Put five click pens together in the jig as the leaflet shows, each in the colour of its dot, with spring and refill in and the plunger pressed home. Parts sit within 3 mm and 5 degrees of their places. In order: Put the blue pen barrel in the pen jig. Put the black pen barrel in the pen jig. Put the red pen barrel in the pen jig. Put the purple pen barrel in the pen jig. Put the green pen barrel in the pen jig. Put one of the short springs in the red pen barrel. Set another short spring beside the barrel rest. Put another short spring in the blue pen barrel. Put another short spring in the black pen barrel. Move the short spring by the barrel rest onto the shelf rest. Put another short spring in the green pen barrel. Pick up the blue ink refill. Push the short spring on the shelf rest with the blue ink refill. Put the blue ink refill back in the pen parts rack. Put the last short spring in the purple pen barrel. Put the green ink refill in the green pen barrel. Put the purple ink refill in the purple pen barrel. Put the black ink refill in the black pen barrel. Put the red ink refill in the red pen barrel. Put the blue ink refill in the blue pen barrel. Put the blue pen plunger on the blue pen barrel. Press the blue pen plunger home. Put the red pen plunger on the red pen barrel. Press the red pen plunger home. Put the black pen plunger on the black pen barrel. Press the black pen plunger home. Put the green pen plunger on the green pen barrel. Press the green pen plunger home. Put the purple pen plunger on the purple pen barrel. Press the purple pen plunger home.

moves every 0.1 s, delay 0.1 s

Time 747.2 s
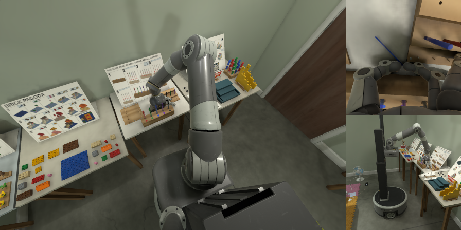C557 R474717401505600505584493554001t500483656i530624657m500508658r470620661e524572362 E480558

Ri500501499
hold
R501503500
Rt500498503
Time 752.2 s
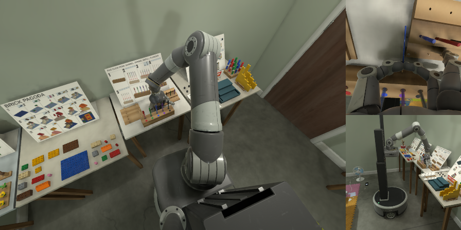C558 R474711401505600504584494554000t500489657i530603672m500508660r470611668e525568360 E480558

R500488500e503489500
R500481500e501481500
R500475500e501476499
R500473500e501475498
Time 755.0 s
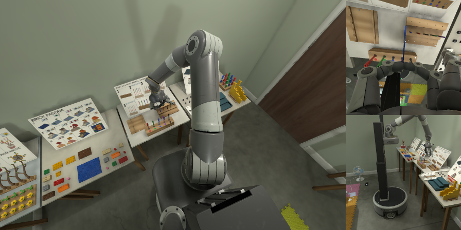C557 R475710402505600504584494554000t500489657i530603672m500508660r470611668e526568360 E480558

hold
hold
hold
hold
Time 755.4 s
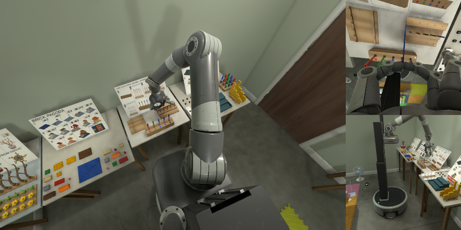C558 R475711401505600504584494554000t500489657i530603672m500508660r470611668e526568360 E480558

B494500501
B481500501
B466500501
B454500500
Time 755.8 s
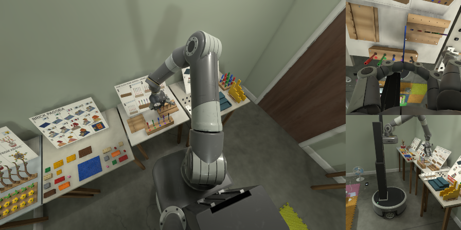C558 R475711401505600504584494554000t500489657i530603672m500508660r470611668e526568360 E480558

B448500500
B449500500
R500500501 B457500501
Rm500497498r500501499 B470500501
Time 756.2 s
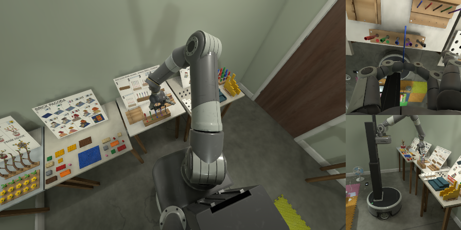C557 R474710402505600504584494554000t500489657i530603672m500508660r470611668e525568363 E480558

B486500500
hold
Rt500503498i500499500m500496498
Ri500496502r500502498
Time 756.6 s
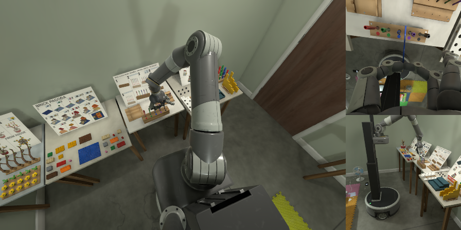C558 R475711401505600504584494554000t500489657i530603672m500508660r470608670e526568359 E480558

hold
hold
Ri500501500r500506496
hold
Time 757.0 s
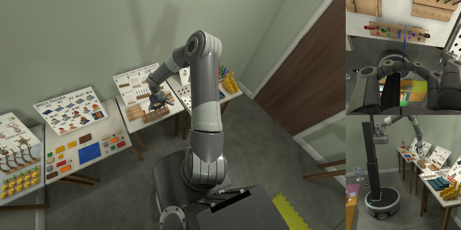C558 R475711401505600504584494554000t500489657i530600674m500508660r470605672e526568360 E480558

hold
R498499503503497502500i500501499
R497498507505494505500
R496497508506493507500i500501499
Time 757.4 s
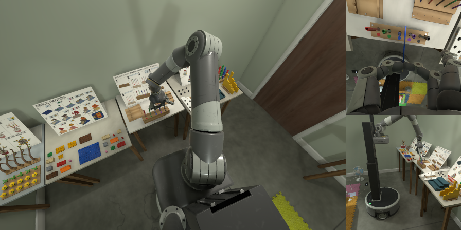C558 R474710402502600507582494557000t500489657i530602673m500508660r470610669e526567360 E480558

R496496509508492507500i500503498r500503498
R495497509508491507500i500504498r500504497
R494497509508491508500i500505497r500505496
R495498508508492509500i500505497m500497499
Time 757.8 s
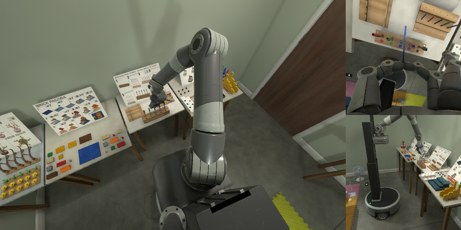C557 R471709407490598517575496566000t500489657i530605671m500508660r470612667e530565358 E480558

R497497507508491509500i500505497r500505496
R497497506508491508500i500504497
R497498506507491508500i500503498
R495499506506491509500r500505496
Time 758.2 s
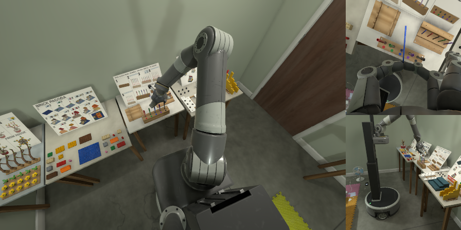C558 R469708410476593526565496576000t500489657i530610668m500508660r470613667e533563357 E480558

R497500506506491509500
R497500506506491510500
R496500506506492510500e500503502
R497500507506493510500e492501502
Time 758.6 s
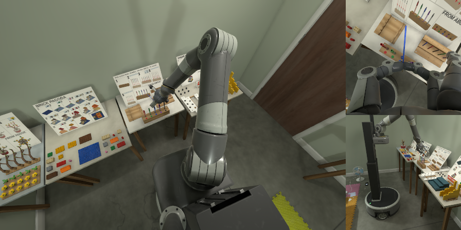C558 R466707413459586530555497584000t500489657i530612667m500508660r470614666e537564357 E480558

R496499506507493511500i500501500e496504503
R497500504507495512500e503509505
R500501503507498512500
R500501502507500512500
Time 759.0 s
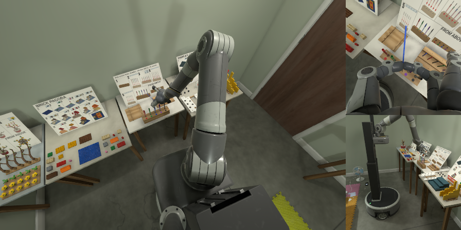C558 R464707415443575534547497588000t500489657i530613666m500507660r470614666e536566359 E480558

R498501501507503512500i500501499
R498502500507506511500
R499503500507508510500
R499503500507509510500i500499500
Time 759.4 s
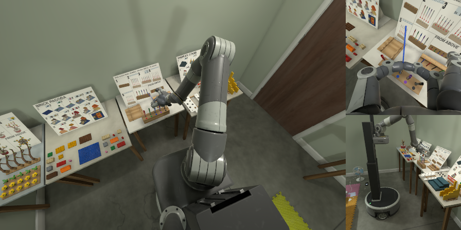C558 R463707416434560544553496585000t500489657i530613666m500507660r470614666e540572362 E480558

R498502499506510509500
R499502499506511509500
R498502499506511508500
R498503499506511508500
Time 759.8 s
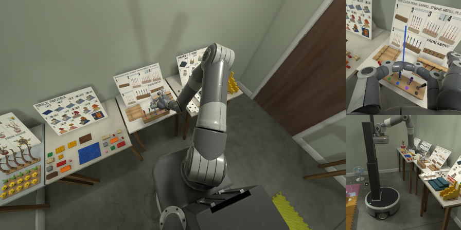C558 R463708416435547559566496575000t500489657i530612666m500507660r470614666e543581365 E480558

R499503498506511507500
R499503498506511507500
R499503498507511506500
R498503498507512506500e507537506
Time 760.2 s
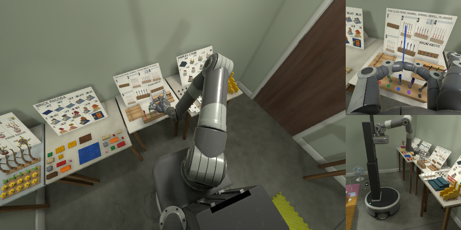C558 R463708416441535573577497563000t500489657i530612666m500507660r470614666e547593368 E480558

R498503499507512506500
R498504499508511505500
R499504499508511504500
R499505499508512504500
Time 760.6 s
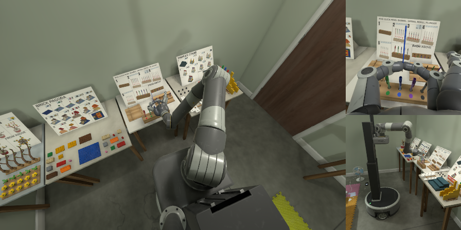C558 R463709415453522585587497549000t500489657i530612666m500507660r470614666e550609370 E480558

R499505499508512504500
R498505499508511504500
R499505499508511503500
R500506498508510503500
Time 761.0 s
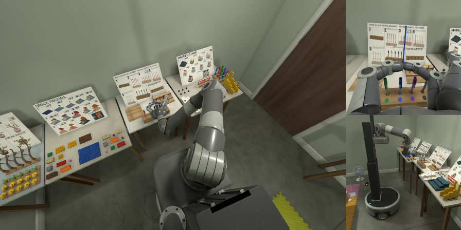C558 R463711415468510594595497533000t500489657i530612666m500507660r470614666e553630369 E480558

R499505498507509503500
R499504499505507503500
R499503500504505502500
hold
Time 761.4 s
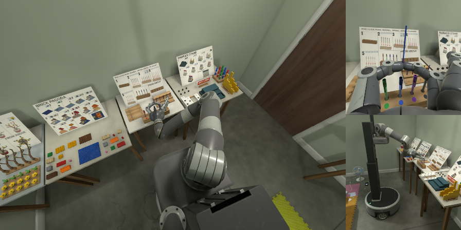C558 R463712415480501598598498520000t500489657i530612666m500507660r470614666e552647365 E480558

R500501500501501500500i500499501r500502498
Ri500496503r500501499
Ri500494504r500500499
Ri500493504r500501499
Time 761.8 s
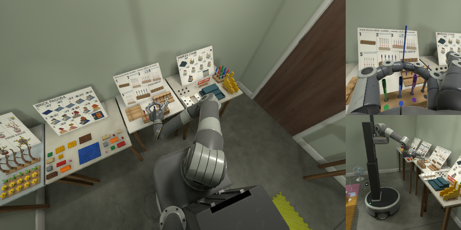C558 R463713415481499598598498519000t500489657i530610668m500507660r470612667e552651364 E480558

Ri500495503r500502499
hold
hold
hold
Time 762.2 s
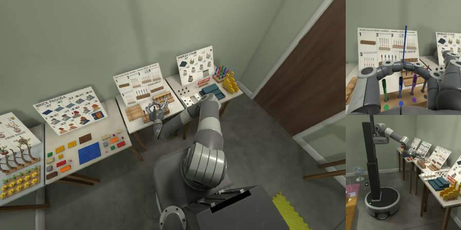C558 R463713415481499598598498519000t500489657i530605671m500507660r470612667e552650364 E480558

R499502499
R498504498
R498506498
R498507499i500499501r500499501
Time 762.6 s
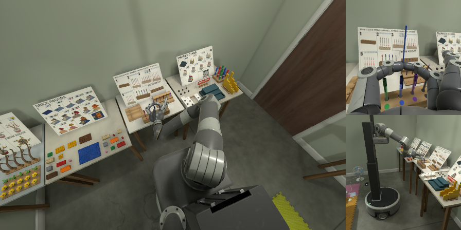C558 R463714414481499598598498519000t500489657i530604671m500507660r470613667e551651363 E480558

hold
hold
hold
hold
hold
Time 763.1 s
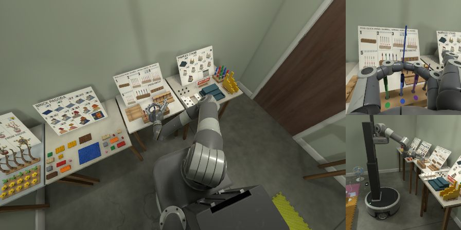C558 R462715414481499598598498519000t500489657i530603672m500507660r470611668e550653363 E480558

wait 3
R500502500
R500506500e498504501
R500509499e498507501
R500508500e500507501
R500503500
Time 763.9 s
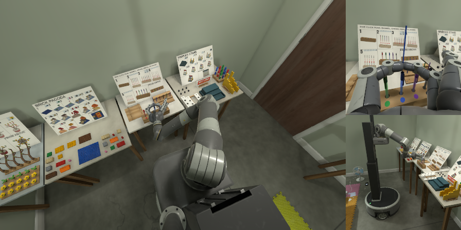C558 R463716414481499598598498519000t500489657i530603672m500507660r470611668e550653363 E480558

hold
hold
hold
hold
hold
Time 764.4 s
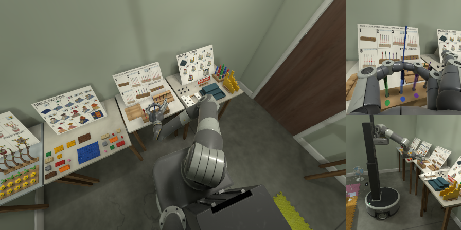C558 R462715414481499598598498519000t500489657i530603672m500507660r470611668e550652363 E480558

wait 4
R500502500
R500505500e500505500
R500506500
hold
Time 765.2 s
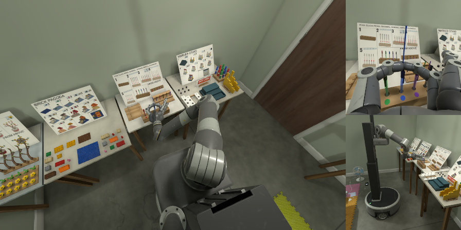C558 R462716414481499598598498519000t500489657i530603672m500507660r470611668e550652363 E480558

hold
hold
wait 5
Rr500501499
Rt500501499m500499499
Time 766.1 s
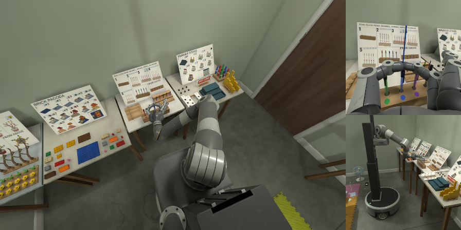C558 R462716414481499598598498519000t500489657i530603672m500507660r470611668e550653363 E480558

Rt500499500m500501500r500501500
Rt500498500m500502500r500502499
Rt500497500m500503500
Rt500494500i500504498m500506500r500503498
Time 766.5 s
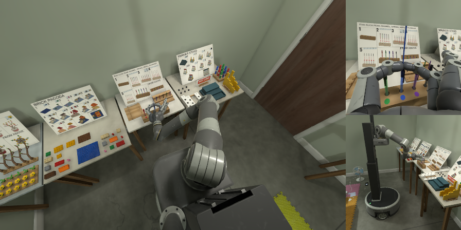C558 R462716414481499598598498519000t500488657i530603672m500509660r470611668e550653363 E480558

Rt500496500i500512492m500506500r500508494
Ri500515490r500509493
Rt500498501i500513490
Ri500510492r500506495
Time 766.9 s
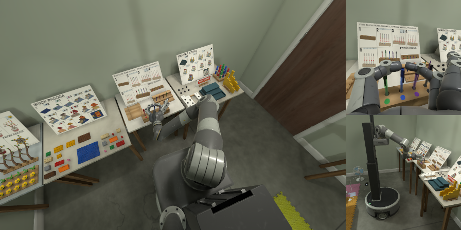C558 R462716414481499598598498519007t500484657i530616664m500514660r470618663e550653363 E480558

Ri500505495r500505495
Ri500503497
Ri500505496r500503497
Ri500508493r500505496
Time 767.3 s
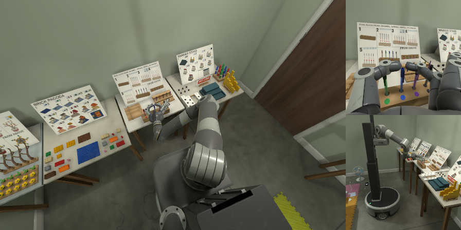C558 R462716414481499598598498519008t500483658i530618663m500515660r470620661e550653363 E480558

hold
Ri500504496r500504496
Rr500501499
hold
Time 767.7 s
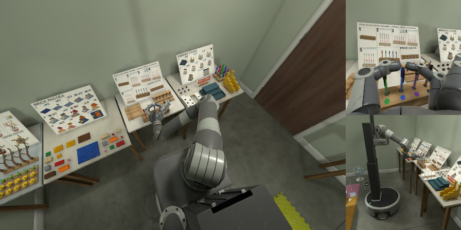C558 R462716414481499598598498519009t500483658i530625657m500515660r470625657e550653363 E480558

hold
hold
R501491500
R501481500
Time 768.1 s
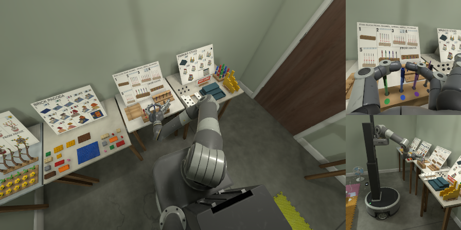C558 R463716414481499598598498519009t500483658i530625657m500515660r470625657e550653363 E480558

R501472501498498500500
R500468502496496499500
R500476502493493497500
R501489501491490496500
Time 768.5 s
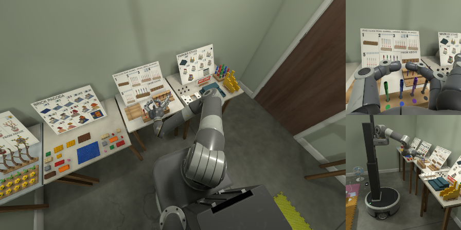C558 R463705415478502598598498522009t500483658i530625657m500515660r470625657e554643366 E480558

R502495501491489496500e500445508
R502497501490490497500e497444506
R503497501490490496500e496446502
R503497501490489495500
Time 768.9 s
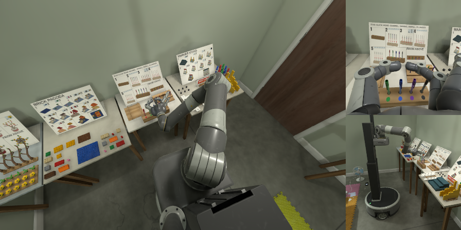C558 R463702415463519591592497538009t500483658i530625657m500515660r470625657e555619369 E480558

R503497501490489495500
R503498502490490495500
R504498502490490495500
R505498502490490494500
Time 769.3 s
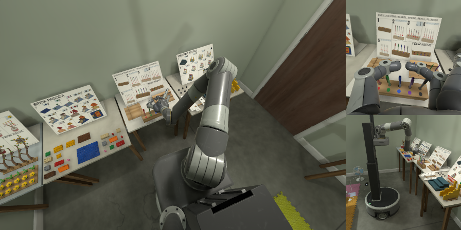C558 R464701416451534580585498553009t500483658i530625657m500515660r470625657e553597368 E480558

R506499502490490493500
R506499503490490492500
R506499503491490492500
R506499502491491492500
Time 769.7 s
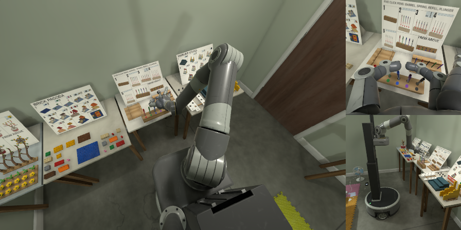C558 R466702416445548568577498564009t500483658i530625657m500515660r470625657e550580363 E480558

R507499502491492491500
R506500502491492490500
R505500503491492489500
R505500503491493489500
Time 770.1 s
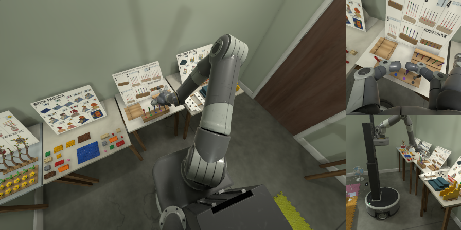C558 R468702417445565552567497574009t500483658i530625657m500515660r470625657e548570359 E480558

R505500503492495488500
R504500503492496487500
R503500503492496487500
R504501503493496487500
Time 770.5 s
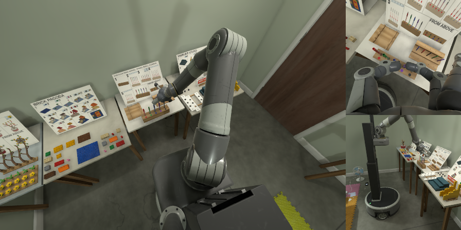C558 R470703418454580540560495580009t500483658i530625657m500515660r470625657e544564356 E480558

R505501503493496487500
R504501502493497487500
R503501502494498486500
R502502503494498486500
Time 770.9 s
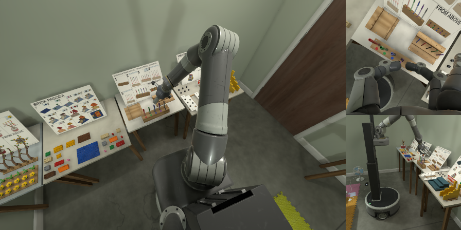C558 R473704419469591529555492583009t500483658i530625657m500515660r470625657e536562355 E480558

R502502504494497486500
R503502504494497486500
R502502503494498488500e480506504
R501503502495499489500e483508505
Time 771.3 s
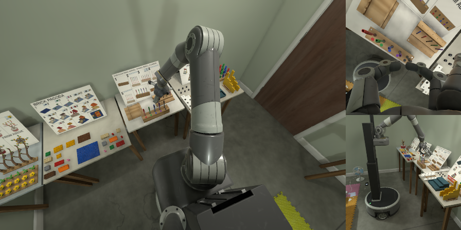C558 R474705420484597520550490586009t500483658i530625657m500515660r470625657e525562356 E480558

R501503502496498491500e484507504
R501503502497498493500
hold
hold
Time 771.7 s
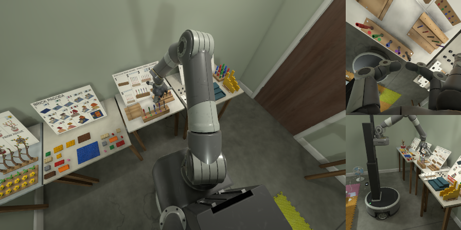C558 R475706421498599514546489588009t500483658i530625657m500515660r470625657e519565358 E480558

hold
hold
R500500500
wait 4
Rm500500501
Rt500493507m500507507
Rt500471519m500529518
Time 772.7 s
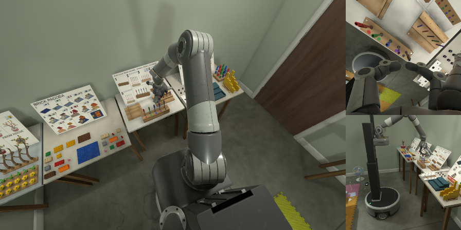C558 R475706421498599514546489588009t500483658i530625657m500515660r470625657e518565358 E480558

Rt500446521m500556520
Rt500437512m500565510
Rt500452502
Rt500472496m500524496
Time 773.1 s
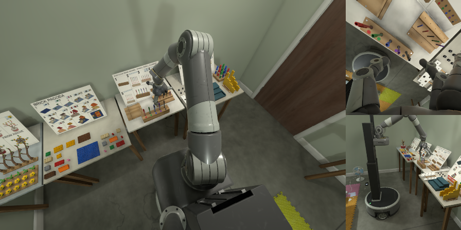C558 R475706421498599514546489588104t500438681i530625657m500566682r470625657e518565358 E480558

Rt500485496
hold
hold
Rt500499499 B508500500
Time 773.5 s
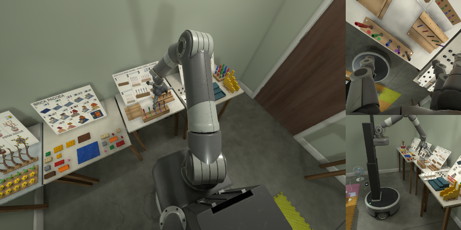C558 R475706421498599514546489588152t500408677i530625657m500590678r470625657e518565358 E480558

B522500500
B537500500
B547500500
B552500500
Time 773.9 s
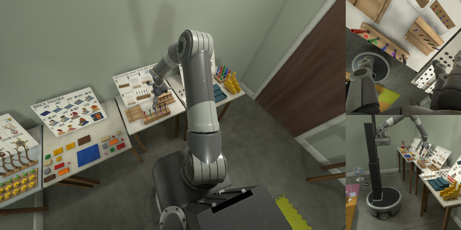C557 R475706421498599514546488588152t500408676i530625657m500590678r470625657e518565359 E480558

B550500500
B542500500
B529500500
R501498498500500500500 B514500500
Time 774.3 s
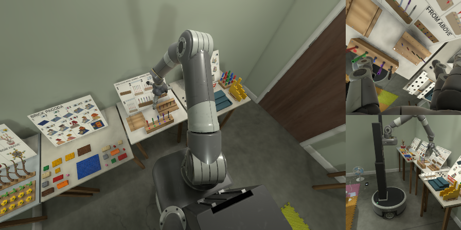C558 R476707420498599513546489588152t500407676i530625657m500590678r470625657e519565357 E480558

R501498497
hold
hold
hold
